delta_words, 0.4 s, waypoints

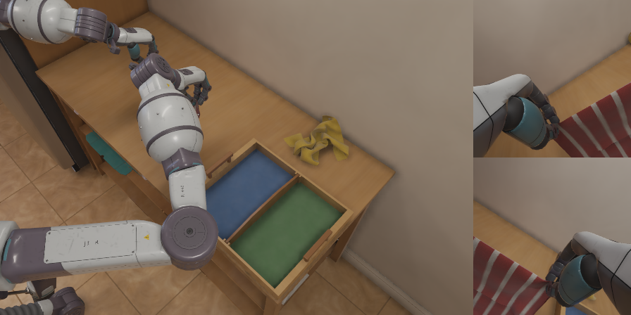R -143 875 865, 7 99 7, 70 -10 71, 0, tips 21 52 151, 28 70 154, 6 67 153. L -317 875 1044, 7 99 7, -70 11 -70, 0, tips 22 -52 151, 30 -69 154, 6 -67 152. Base. Camera 1114, -1 81 59, 100 1 0

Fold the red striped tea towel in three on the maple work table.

R right 5 up 54 away 5 tipnear 2 tipleft 2t504525489i501483493m501492496 L right 3 up 55 away 3 tipnear 2 tipleft 2t503483493i499514494m500503499
